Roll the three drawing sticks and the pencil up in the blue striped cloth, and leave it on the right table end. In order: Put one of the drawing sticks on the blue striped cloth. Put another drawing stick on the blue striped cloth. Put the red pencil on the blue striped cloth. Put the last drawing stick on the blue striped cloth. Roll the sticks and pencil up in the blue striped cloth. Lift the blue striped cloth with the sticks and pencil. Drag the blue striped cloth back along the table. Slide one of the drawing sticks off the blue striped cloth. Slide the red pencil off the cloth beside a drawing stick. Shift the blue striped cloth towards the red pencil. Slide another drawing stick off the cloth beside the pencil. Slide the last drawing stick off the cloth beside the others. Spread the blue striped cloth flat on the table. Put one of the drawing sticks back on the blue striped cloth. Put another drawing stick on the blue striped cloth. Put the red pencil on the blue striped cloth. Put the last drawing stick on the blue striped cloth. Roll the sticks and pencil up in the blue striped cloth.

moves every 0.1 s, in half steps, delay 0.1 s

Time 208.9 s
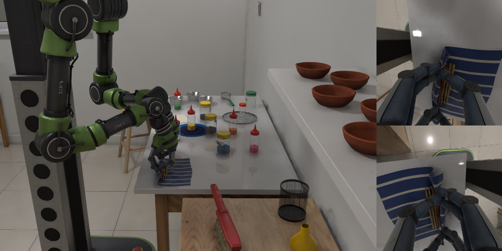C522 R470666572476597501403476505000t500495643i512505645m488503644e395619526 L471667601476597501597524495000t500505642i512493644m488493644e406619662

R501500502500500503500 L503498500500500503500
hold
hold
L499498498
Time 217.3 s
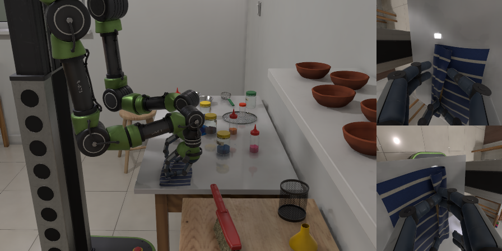C522 R480671571438579503421438505000t500496643i512505646m488503645e420621541 L482668601447585503585553495031t500525646i512477647m488477647e424621646

hold
Rt500504498i500496498m500498499
Rt500497501i500502500m500504501
Rt500492502i500506501m500508502
Rt500491502i500507501
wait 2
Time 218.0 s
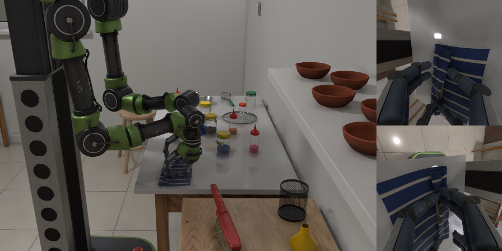C522 R480671571438579503421438505003t500490645i512510646m488509646e420621541 L482668601447585503585553495031t500525646i512477647m488477647e424621646

Ri500501500
Rm500502500
R498498501500500497500
R498494501 L498498501500500497500t500499500i500501500
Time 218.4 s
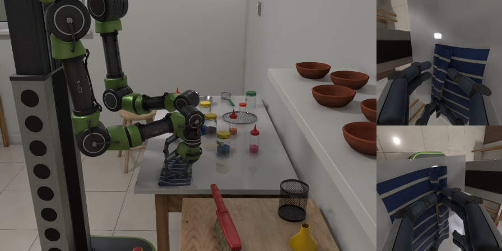C522 R480671571438579503421438505009t500487645i512512647m488512647e420621541 L482668601447585503585553495031t500525646i512477647m488477647e424621646

R497490500499500493500 L498496501499500493500
R496486501500500490500 L496496501500500490500
R494484502501500486500 L496494501498500488500m500501500
R494484502500500484500 L496494501499498486500t500499500
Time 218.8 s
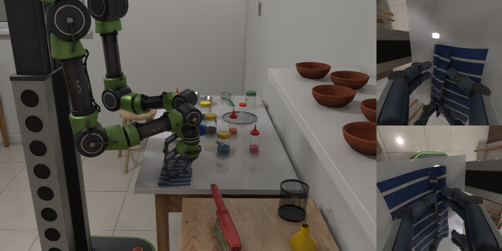C522 R480670571442581503419442505009t500487645i512512647m488513647e418621540 L482668601451587503587550495029t500524646i512477646m488477647e423621646

R494484502499500480500 L496492501499498483500t500496499i500503499m500503499
R491486502498500478500 L496494501500500482500t500498500i500502500m500502500
R491488502498500476500 L494492502499500480500t500497499m500502499
R490490500498500476500 L493494504499500480500t500498500i500502500m500502500
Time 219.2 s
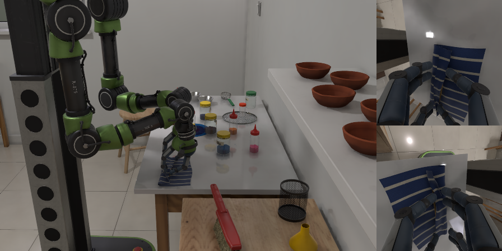C522 R479667572452588503412452505009t500487645i512512646m488513647e413621538 L482667601459591502591541495025t500521645i512479646m488479646e419621649

R492492499500500474500 L490496503499500480500
R490494500500500474500t500501500m500499500 L490498500498500478500t500493498i500505499m500505499
R490496500498500476500 L490500500498500478500t500500501i500501500m500499500
R490498503498500476500 L488500502499500480500t500494498i500505499m500504499
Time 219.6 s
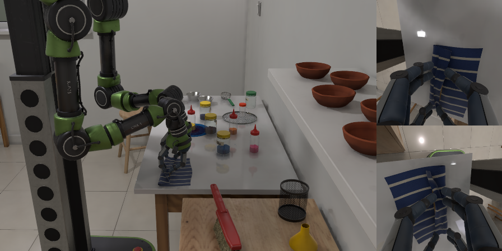C522 R478666572466594502406466505009t500487645i512512647m488512647e405621534 L481666601471596501596529495018t500517644i512482646m488482646e414621653

R488500502498500476500i500499500 L488500502499500480500t500500501i500501501m500501501
R488502502498500476500 L487500500499500480500t500497501i500503501m500503501
R490502500500500474500t500504499i500497499m500497499 L487502500498500478500i500503501m500503501
R490502500499500477500t500501500i500498500m500499500 L489500499498500478500t500497500i500505500m500504500
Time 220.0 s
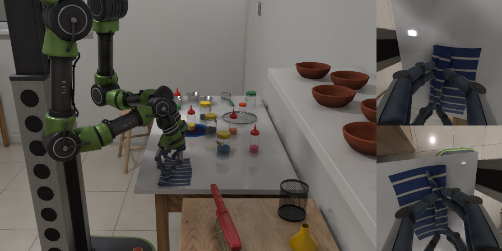C522 R477666572480598501402480506007t500488645i512512646m488512647e398620530 L479666601483599501598517495014t500515645i512484647m488484646e409620658

R490502500499500477500t500503499i500498499m500498499 L488502502499500480500t500499500i500502500m500501500
R490504500499500480500t500499500i500500501m500500501 L490500500499500483500t500494498i500504499m500504499
R493502501499500483500 L490500500499500486500t500498500i500502500m500503500
R493500501499500486500i500501500m500501500 L492500499498500488500t500498499i500503499m500502499
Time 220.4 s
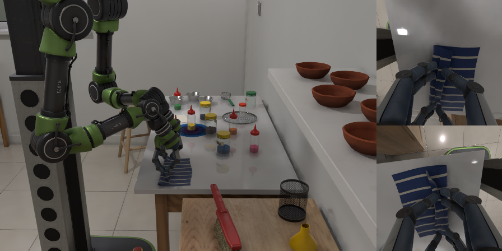C522 R476667572493600500400493506004t500490645i512510646m488510646e392618524 L478666601495600500600505495007t500511645i512488646m488487646e405619664

R496500501500500490500i500499500m500499500 L493502501499500493500t500494498i500506498m500505498
R496502501499500493500 L496502501501500494500t500500501i500501500m500501500
Lt500497499i500503499m500503499
R497500500 Lt500503502i500498502m500499502
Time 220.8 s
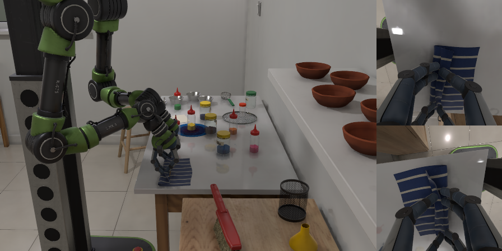C522 R475667572499600500400500506005t500489645i512510647m488510647e390617521 L477667601500600500600500494000t500509644i512492646m488490645e404618667

Li500498501
Lm500499501
hold
R500500500i500501500m500501500 Lt500501500i500499500
R500500500500500497500 L500498500499500498500t500501500
Rt500498501i500503500m500503500 Lt500503500i500498500m500498500
R500500500501500494500 L502498499499500496500
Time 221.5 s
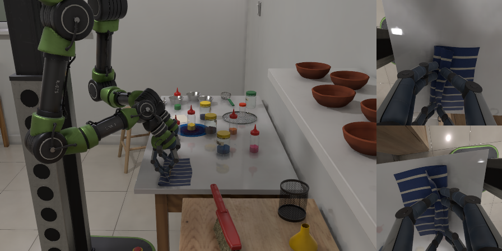C522 R476667572500600500400500506005t500489645i512510647m488510647e390617520 L477667601500600500600500494004t500511646i512490647m488490646e404618668

R502500499501500492500t500496500i500504500m500504500 L502500499499500493500t500504500i500496500m500496500
R504502499500500487500t500496500i500504500m500504500 L503500500500500490500
R506500501499500486500 L503500500500500487500t500503500i500496500m500496500
R506502501499500483500t500495500i500505500m500505500 L504498499500500487500t500504500i500496500m500496500
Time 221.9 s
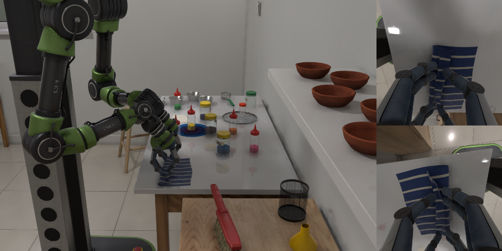C522 R476667572505600500400505506012t500485645i512514647m488514647e389616519 L478667601504600500600496495011t500515646i512487647m488487646e403617669

R504500499499500483500 L503498497499500486500i500496500m500496500
R504502499499500483500t500494500i500506500m500506500 L503498497499500486500t500505500i500495500m500495500
R507500499499500483500t500497500i500504500m500503500 L504500499499500486500
R510500500499500483500t500494500i500506500m500506500 L506500501500500487500t500506500i500494500m500494500
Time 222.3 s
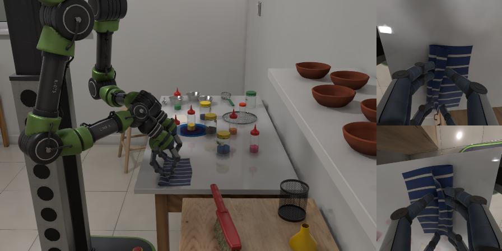C522 R477668572515599499401515506022t500480646i512519647m488519647e388615516 L478667601512599499599488495020t500519646i512482647m488482646e403617671

R510500500500500484500t500497500i500504500m500504500 L506500501500500490500t500503500i500496500m500496500
R510502500t500494500i500505500m500506500 L504502499t500506500i500494500m500493500
R512502498t500496500 L504502499499500496500m500495500
R513500500
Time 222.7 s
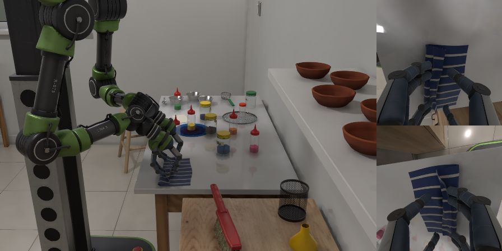C522 R479668572523597499403524506033t500475646i512524647m488524647e387615514 L480667601518598499598482495031t500524646i512477647m488477646e403616673

R514500499t500499500 L503502500
R513500497 L503502500t500504500i500496500m500497500
R513500497498500501500 L503502500m500497500
R514500499500500503500 L503500500
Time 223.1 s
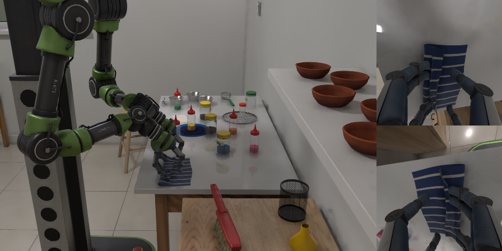C522 R482668571524597499403524506038t500472646i512526647m488527647e387615515 L480667601519598498598481495038t500528646i512473647m488473647e403616673

R514500499501500504500 L503500500
R514502499501500504500 L503500500
R514502499t500501500i500499500m500499500 L503502500m500499500
R514502499500500503500t500503499i500498499m500497499 Lt500502500i500498500m500498500
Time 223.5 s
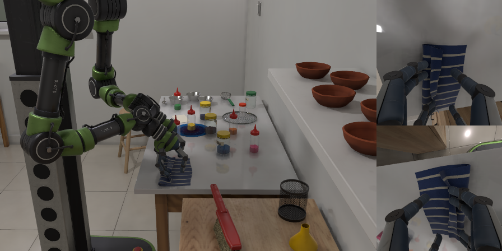C522 R484668571522598499403522506038t500472646i512526647m488527647e388616518 L481667601519598498598481495044t500531646i512470647m488470647e403616672

R514502499501500504500t500507498i500495499m500495499 L503502500
R514502499499500506500t500501500i500499500m500499500
R513502500t500500501m500500501 L503500500t500501500i500498500m500498500
R513502500500500503500t500498501 Lt500501500
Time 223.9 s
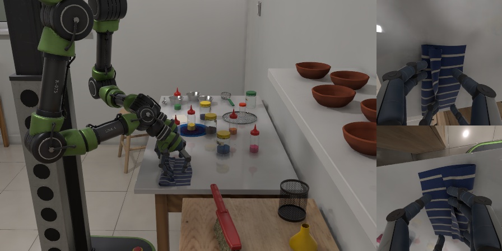C522 R487669571519598499402519506030t500476644i512523646m488524646e390617521 L482668601519598499598481495047t500533646i512469647m488469647e403616672

R510502500500500503500 L502500499
R507502499
hold
hold
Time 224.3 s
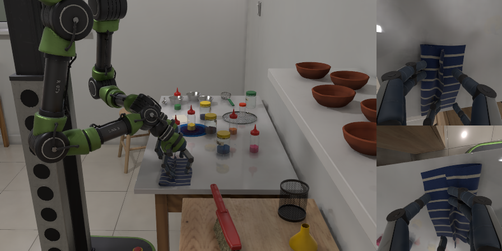C522 R489669571517598499402517506033t500475646i512524647m488525647e391618523 L482668601519598498598481495049t500533646i512467647m488467647e403617672

hold
hold
R498500501500500503500t500501500i500499500m500499499 L503500500501500504500t500499500i500501500m500501500
R498502501501500504500i500499500m500498499 L506500501501500507500t500497500i500503500m500503500
R498502501502500509500t500504499i500497499m500496499 L511500501502500512500t500496499
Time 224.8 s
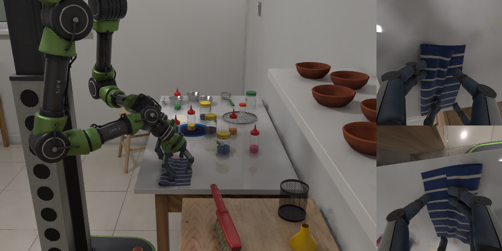C522 R489669571517599499402517506033t500475645i512524647m488525647e391618523 L482668601519598499598481495049t500533646i512467647m488467647e403617671

R497504500502500512500t500503500i500497500m500497500 L514502501501500514500t500497500i500503500m500503500
R497504500500500516500t500504499m500498500 L518502500502500519500t500496499i500503499m500503499
R496504501501500517500t500509497i500493498m500494498 L523502499501500520500t500491498i500507499m500507499
R496504501501500517500t500501500i500499500m500499500 L527504498501502520500t500495500i500505500m500505500
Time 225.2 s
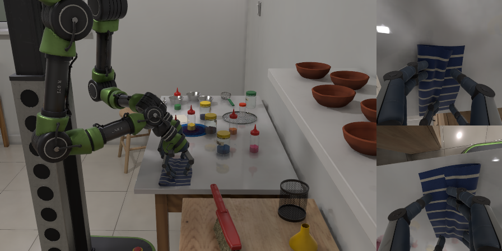C522 R489670571510599500401510506027t500478645i512522646m488521646e393619525 L484668601510599499599490495042t500530645i512471647m488471646e404618666

R496504501501500517500t500504499i500496499m500496499 L529506497502502519500t500497501i500508501m500507501
R497506503500500516500t500499502i500500501m500500501 L527512498503500516500t500498502i500504501m500503501
R496506501500500516500t500502500i500498500m500498500 L524514498501500514500t500496500i500505500m500504500
R497506500500500513500t500509497i500493498m500493498 L517514499500500510500t500495500i500505500m500505500
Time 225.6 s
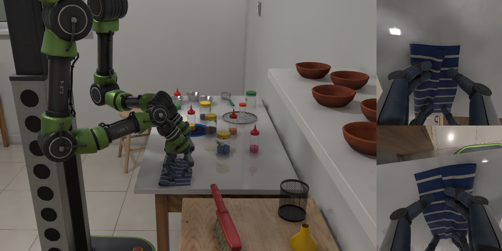C522 R488671571500600500400500506019t500483644i512518646m488518646e396619528 L489670601499600500600501494029t500524646i512478647m488477647e408620659

Rt500501500i500499500m500499500 L510510500499500506500t500496499i500504499m500503499
R497502500501500504500t500505499i500496499m500496499 L503508500t500491497i500508498m500508498
Rt500494503i500503502m500503502 Lt500498499i500502499m500502499
Lt500494498i500505499m500505499
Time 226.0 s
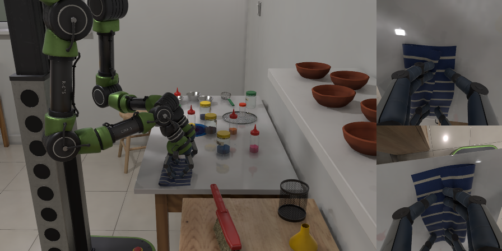C522 R488672571494600500400494506012t500486644i512515645m488515645e398620530 L492672601494600501600506494018t500518645i512483646m488482646e411621656

R500498500 Lt500502501i500499501m500499501
L498498501t500497500i500503500m500502500
Lt500504502i500497501m500498501
hold
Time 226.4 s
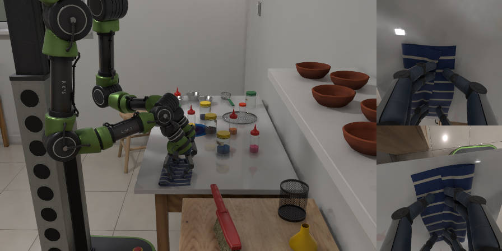C522 R488672571494600501400494506018t500482646i512517647m488517647e398620530 L492672601494600500600506494012t500515644i512486646m488485646e411621656

R498502501 L498500501t500503501
L497502500
R497504500 L497504500
R497504500 L499504498
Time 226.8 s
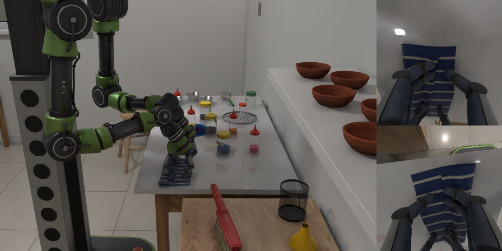C522 R488672571494600501400494506019t500482646i512517647m488517647e398620530 L492672601494600500600506494017t500518645i512484646m488483646e411621656

R497504500 L500504500
R497504500 L498504501
L498504501
R497504500 Lt500501501
Lt500502501
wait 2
Rt500499500
Lt500503501
hold
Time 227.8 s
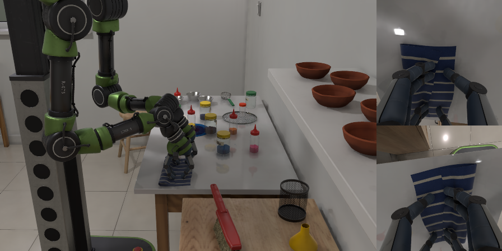C522 R488673571494600501400494506018t500482645i512517647m488517647e398620530 L492673601494600500600506494016t500517645i512483646m488483646e411621656

hold
hold
Lt500503502
Lt500504502
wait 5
Lt500505501
hold
hold
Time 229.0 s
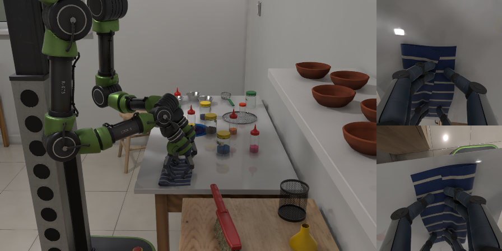C522 R488673571494600501400494506019t500482645i512517647m488517647e398620530 L492673601494600500600506494017t500518645i512483646m488483646e411621656

Rt500500501
hold
hold
hold
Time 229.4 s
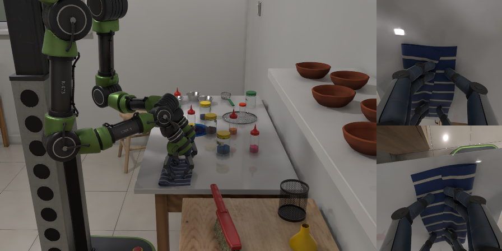C522 R488673571494600501400494506018t500482646i512517647m488517647e398620530 L492673601494600500600506494018t500518645i512483646m488483646e411621656

hold
hold
hold
hold
Rt500499500
hold
Lt500503502
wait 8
Lt500504500
hold
hold
Lt500503501
hold
hold
hold
hold
hold
hold
Lt500503502
hold
hold
hold
Lt500503501
hold
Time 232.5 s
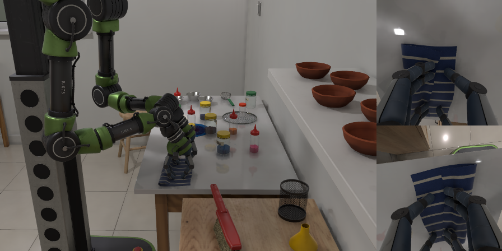C522 R488673571494600501400494506019t500482645i512517647m488517647e398620530 L492673601494600500600506494017t500518646i512483646m488483646e411621656

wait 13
Lt500503500
R497504500499500498500 L497504500502500499500
L497504500500500497500
R497504500499500496500 L498504501499500496500t500503501
L498504501499500496500
R497504500500500497500t500499501
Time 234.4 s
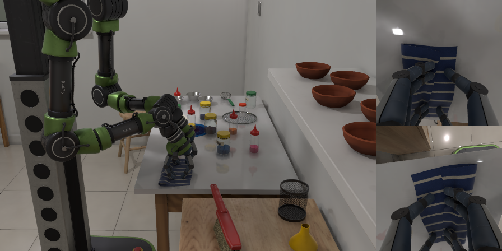C522 R488673571496600500400496506018t500482645i512517647m488517647e398620529 L492673601496600500600504494018t500519645i512483646m488483646e410620656

Lt500502501
hold
R497506500
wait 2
R497504500500500500500
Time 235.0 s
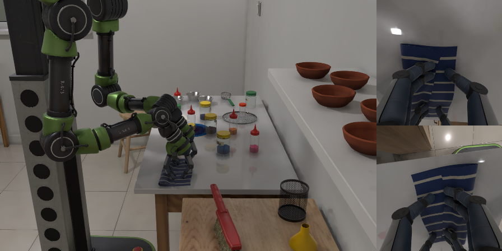C522 R488673571498600500400498506018t500482646i512517647m488517647e397620529 L492673601498600500600502494018t500519645i512483646m488483646e410620657

R497504500499500498500 L498504501502500499500t500501501
R497506500t500498501 L497504500500500497500
R497506500499500496500 L496506501499500496500
R497504500t500498500 L497504503499500496500
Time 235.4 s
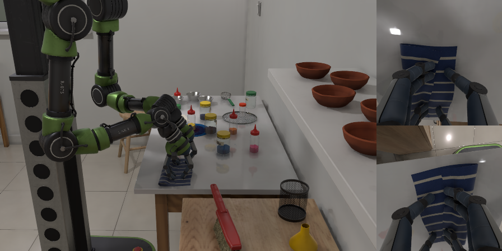C522 R488673571499600500400499506018t500482646i512517647m488517647e397620529 L492673600499600500600501494018t500518646i512483646m488483646e409620657

hold
Rt500498500 L498504501t500501501
hold
L498506501
Ri500501500
Rt500501500 Li500499501m500499501
L498506501501500502500
hold
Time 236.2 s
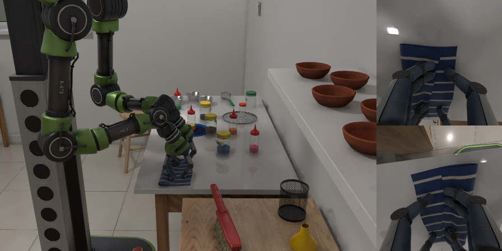C522 R487673571500600500400500506019t500481646i512517646m488517646e396619528 L492673601501600500600499494018t500518646i512483646m488483646e409620658

Ri500501501 Lt500501500
Rt500499500i500503501m500503501 Lt500503500i500497500m500497500
R497504500t500498500i500504501m500504501 L496504501i500496500
R494504499t500496500i500506501m500506501 Lt500505500i500494500m500494500
R493502501t500497500i500506501 L493502501t500505500i500494501m500494501
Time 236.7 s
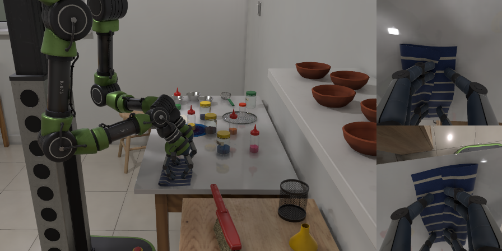C522 R488673571500600500400500506020t500481646i512517646m488517646e396619528 L491673601500600500600500494019t500519645i512483646m488483646e409620658

R492502499t500496500i500508501m500508501 L493502501t500507500i500493501m500493501
Rt500496500i500508501m500508501 L493502501i500493501m500494501
R492504499t500496500i500508500m500509500 L493502501t500506500i500492500m500492501
Rt500498500i500507500 L491502502t500502500i500493500
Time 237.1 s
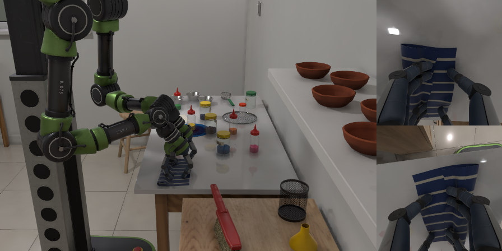C522 R487673571500600500400500506029t500477646i512523647m488522647e395619528 L491673601500600500600500494030t500525645i512478646m488478646e408620658

R490502500t500498500i500507500m500508500 Lt500501500i500493500m500493500
Rt500498500 L491504502m500494500
R493502501t500496500i500507501m500506501 Lt500501500i500495500m500493500
R493504501t500496500i500505501 L491502502m500494501
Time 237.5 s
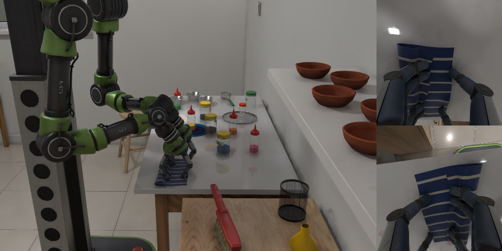C522 R486673571500600500400500506038t500474645i512529646m488529646e395619527 L490673601500600500600500494039t500527645i512471646m488472646e408620659

R493504501t500496500 Li500497501
Rt500499500i500504500m500504500 L494502502i500499501m500497501
Rt500505499i500498500m500498500 Li500500501m500499501
Rt500509498i500494499m500494499 Li500501501
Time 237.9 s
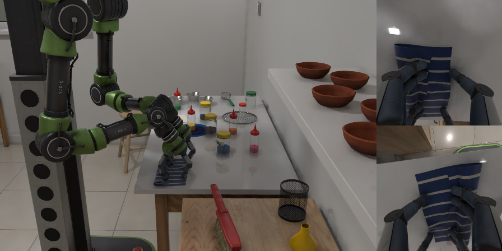C522 R485673571500600500400500506044t500470645i512531646m488531646e394619527 L489673601500600500600500494042t500528645i512468647m488469647e408620660

Rt500512497i500491499m500491499 Li500502501m500500501
Ri500492499m500492499 Li500502500m500501500
Rt500493502i500501501m500501501 Li500502500
Li500503500m500501500
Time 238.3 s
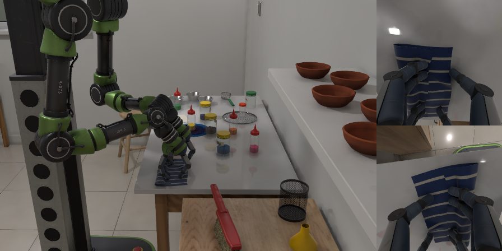C522 R485673571500600500400500506026t500482643i512524645m488524645e394619527 L489673601500600500600500494041t500528645i512470647m488470647e408620660

Ri500505502m500505502 Lm500502500
Ri500505502 Li500503500
Rt500497500m500504501 Lm500502500
Rt500497500i500505501m500504501
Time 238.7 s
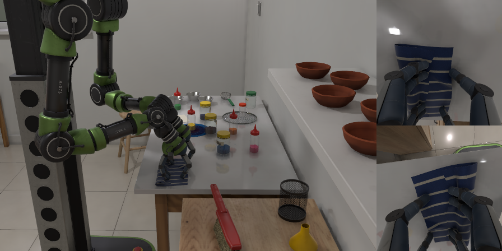C522 R485673571500600500400500506036t500473645i512526646m488526646e394619527 L489673601500600500600500494040t500528645i512472647m488471647e408620660

Rt500499500m500504501 Li500502500m500502500
Rm500504501
Ri500504501
hold
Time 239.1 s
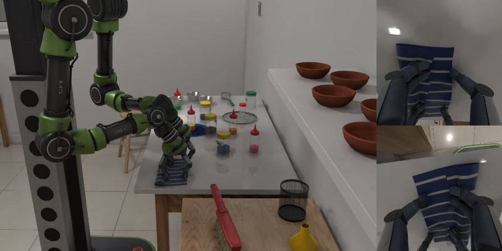C522 R485673571500600500400500506040t500471645i512528647m488527647e394619527 L489673601500600500600500494038t500528645i512473647m488473647e408620660

L498502501
L498500501500500500500
L498498501
L497496503
R497504500500500503500i500502501 L496496501500500503500i500500499
Rm500502501 L493498501i500499500m500499500
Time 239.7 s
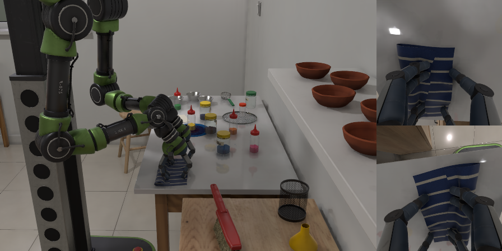C522 R485673571500600500400500506041t500471645i512528647m488528647e394619527 L489672601500600500600500494037t500528645i512474647m488473647e407620660

L492498499
Ri500502500 L490500500
Ri500501500m500501500
R497502500500500503500 L493500501501500502500
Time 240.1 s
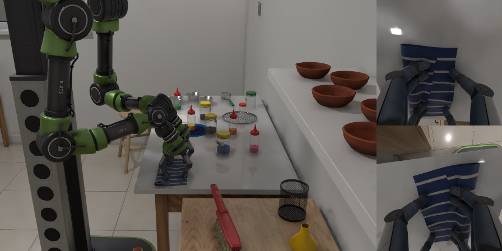C522 R485673571499600500400499506041t500471645i512529647m488529647e395619527 L487672601498600500600502494038t500528645i512473647m488473647e407620660

L493500501
L493502501
Rt500501500i500499500m500499500 L494504499
hold
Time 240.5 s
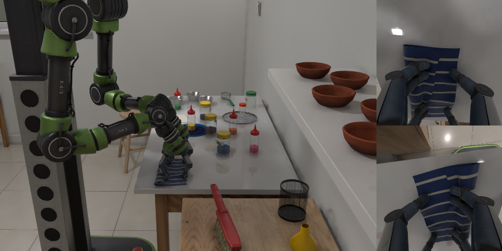C522 R485673571498600500400498506041t500471645i512529647m488529647e395619527 L486673601498600500600502494038t500528645i512473647m488472647e407620660

hold
hold
R499504498
Lt500501500
hold
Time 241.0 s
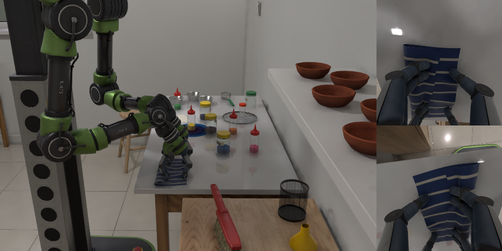C522 R485673571498600500400498506040t500472645i512528647m488528647e395619527 L486673601498600500600502494038t500528645i512473647m488473647e407620661

hold
L498504501
Ri500499499m500499499
Rt500499500
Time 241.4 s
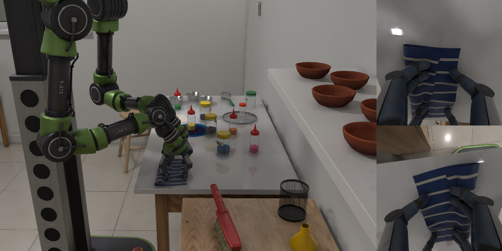C522 R485673571498600500400498506039t500472645i512528647m488528647e395619527 L486673601498600500600502494039t500529645i512473647m488473647e407619661

Lt500501501
hold
Rt500499501
hold
Ri500501501
hold
